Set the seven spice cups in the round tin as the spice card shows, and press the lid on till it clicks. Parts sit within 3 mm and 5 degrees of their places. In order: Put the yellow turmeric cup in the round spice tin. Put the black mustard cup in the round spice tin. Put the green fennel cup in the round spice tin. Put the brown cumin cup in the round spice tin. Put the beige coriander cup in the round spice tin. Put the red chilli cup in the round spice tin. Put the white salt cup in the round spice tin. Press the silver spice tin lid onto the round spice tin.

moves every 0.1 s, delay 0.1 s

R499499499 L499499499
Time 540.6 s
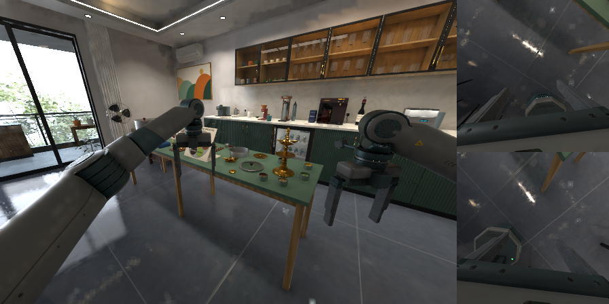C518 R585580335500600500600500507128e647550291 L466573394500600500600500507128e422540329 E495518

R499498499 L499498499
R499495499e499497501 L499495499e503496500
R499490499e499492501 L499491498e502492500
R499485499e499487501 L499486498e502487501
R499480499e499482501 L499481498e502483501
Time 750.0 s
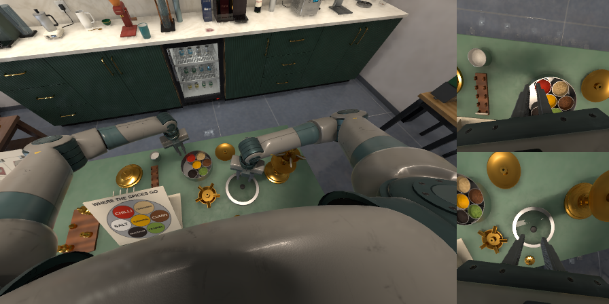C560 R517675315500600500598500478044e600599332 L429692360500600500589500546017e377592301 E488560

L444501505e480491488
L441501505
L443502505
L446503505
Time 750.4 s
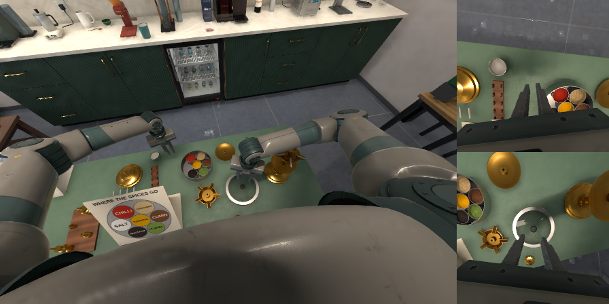C560 R518675315500600500598500478044e600599332 L411693363500600500589500546017e370589296 E488560

L449505505
L453506504
L458507502
L463508501
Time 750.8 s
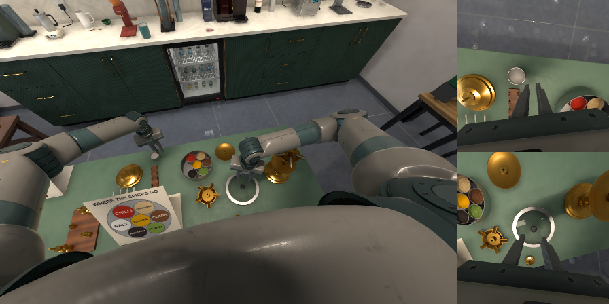C560 R518675315500600500598500478044e600599332 L395695364501600500589500546017e367589293 E488560

L470509501
L475511501
L481512500
L487513500e507505504
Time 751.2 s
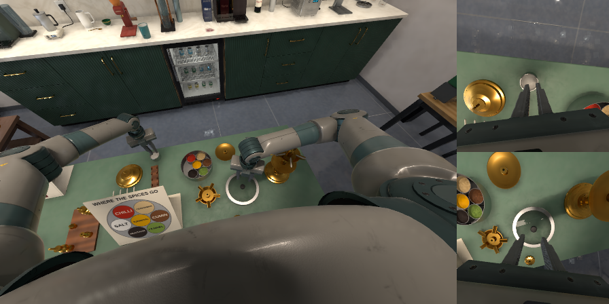C560 R518675315500600500598500478044e600599332 L387698365501600500589499546017e366590292 E488560

L493511500
L497508500
hold
hold
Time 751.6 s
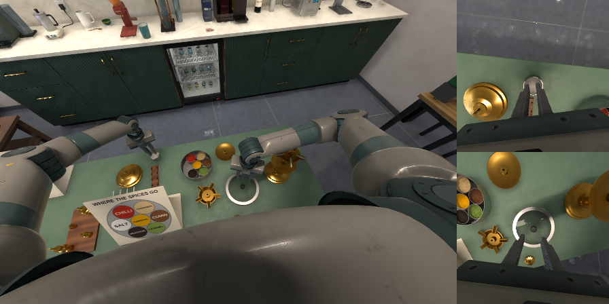C560 R518675315500600500598500478044e600599332 L384702365501600500589500546017e368592292 E488560

hold
L500499499
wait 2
L500501499
L501504499
L501509498
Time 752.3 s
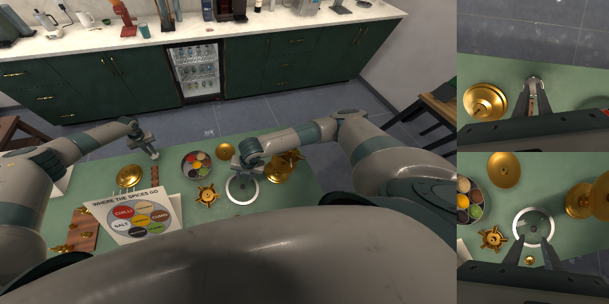C560 R518675315500600500598500478044e600599332 L384702365500600500589500546017e368592292 E488560

L502512497
L501513497
L501512498
L501509500
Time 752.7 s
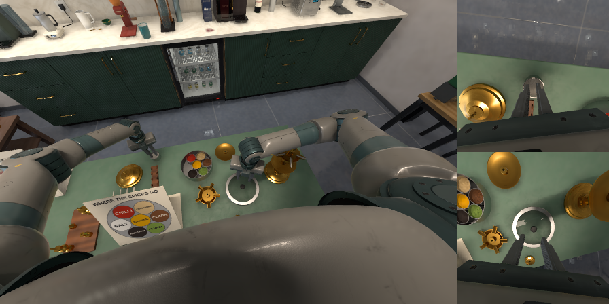C560 R518675315500600500598500478044e600599332 L384706365500600500589500546017e370594292 E488560

L501506500500500500516
hold
hold
hold
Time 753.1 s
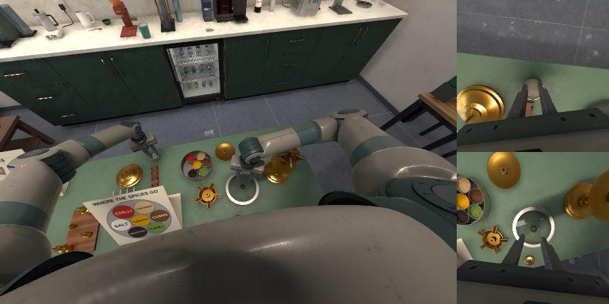C560 R517675315500600500598500478044e600599332 L384708365500600500589500546027e371596293 E488560

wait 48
L501497499
L501494499
L502487499
L502480499
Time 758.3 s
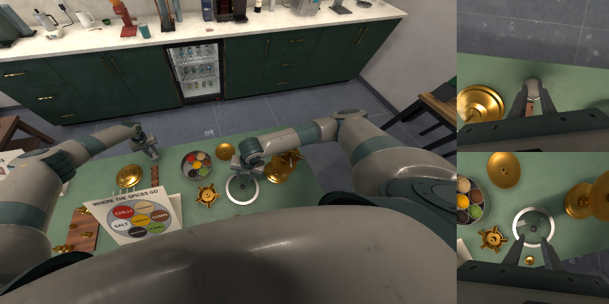C560 R518675315500600500598500478044e600599332 L384708365500600500589500546027e371596293 E488560

L505473498
L508468496
L514464493
L522462490e485479497
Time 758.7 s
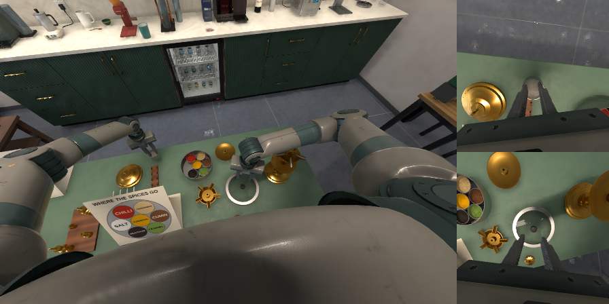C560 R518675315500600500598500478044e600599332 L386701365500600500589500546027e368592292 E488560

L533462487500500500500
L543466483
L552474480
L555483477
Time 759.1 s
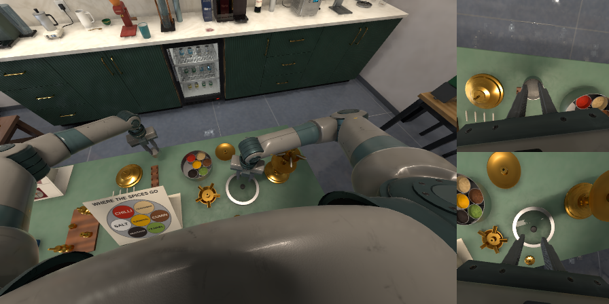C560 R518675315500600500598500478044e600599332 L396688360500600501589500546027e362585290 E488560

L556490476
L554495476e510504509
L551497478
L548499481
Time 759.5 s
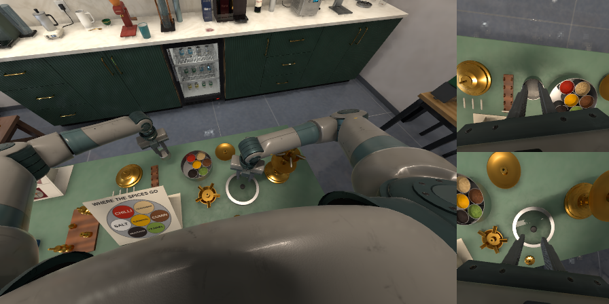C560 R518675315500600500598500478044e600599332 L412685354500600500589500546027e363586291 E488560

L545502484
L541505486
L535507488
L530509489
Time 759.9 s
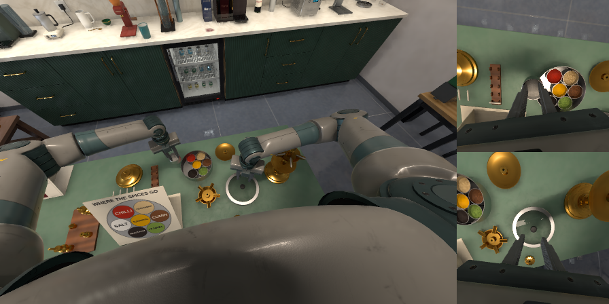C560 R517675315500600500598500478044e600599332 L426686349500600500589500546027e368588294 E488560

L524510491
L520511492
L514512494
L510512496
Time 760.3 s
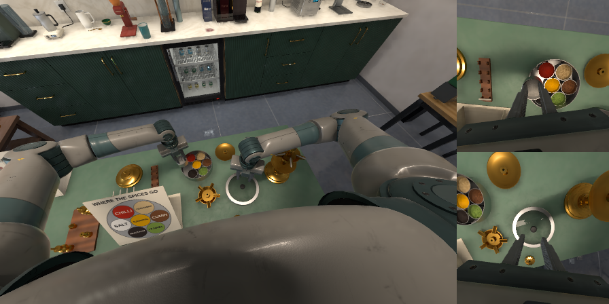C560 R517675315500600500598500478044e600599332 L435689346500600500589500546027e373593296 E488560

L505510498
L503507499
hold
hold
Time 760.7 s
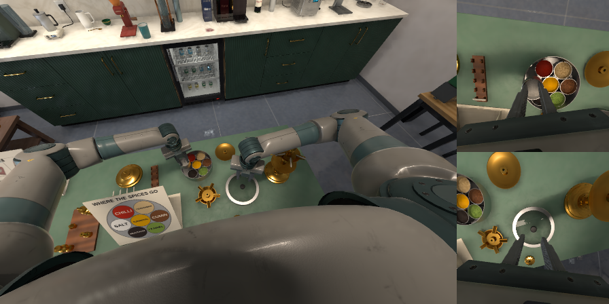C560 R517675315500600500598500478044e600599332 L437693345500600500589500546027e374595296 E488560

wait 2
L500500498
L500501498
L500504497
L500506497
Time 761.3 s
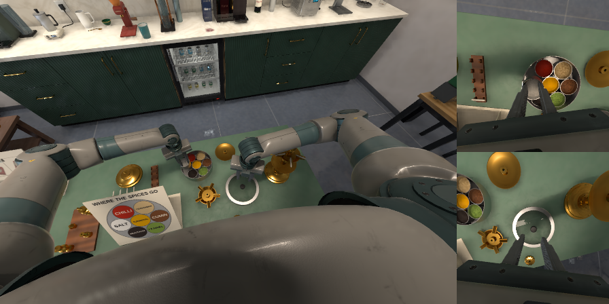C560 R517675315500600500598500478044e600599332 L437694345500600500589500546027e374595296 E488560

L500508497e503502501
L500508498
L500506499
L500504499
